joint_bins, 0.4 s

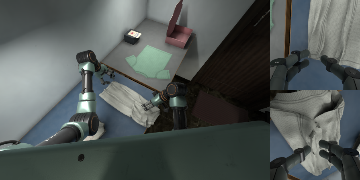R joints -13 -6 125 25 -107 -118, 352 -106 852, 8 50 -87, -59 72 36, 15, tips 0 -17 144, 12 16 146, -12 16 145. L joints 25 -7 85 12 -106 -31, 558 119 868, 7 -31 -95, -79 57 -24, 22, tips 0 20 146, 12 -19 147, -12 -19 147. Torso joints 732. Base. Camera 118 -7 1476, 49 -5 -87, -11 -99 0

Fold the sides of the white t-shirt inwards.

124 129 115 133 143 135 41 128 129 129 128 128 128 128 128 128 128 128 128 128 128 128 45 128 128 128 128 128 128 128 128 128 128 128 128 128
